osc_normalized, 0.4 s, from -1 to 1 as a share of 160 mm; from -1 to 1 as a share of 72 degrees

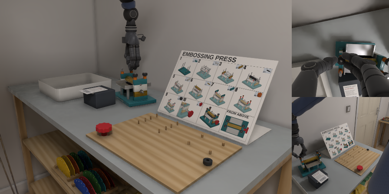R 840 105 163, 0 1 -100, -17 -98 -1, 13, tips 0 -19 176, 15 13 177, -15 20 178. Base. Camera 107 -975 389, 58 76 -29, 79 -61 0

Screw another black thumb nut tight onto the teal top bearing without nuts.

[0.004, -0.006, -0.003, 0.002, 0.000, -0.617, 1.00, 0.000, 0.006, 0.000, 0.000, 0.000, 0.000, 0.000, -0.007, 0.000, 0.000, 0.000, 0.000]
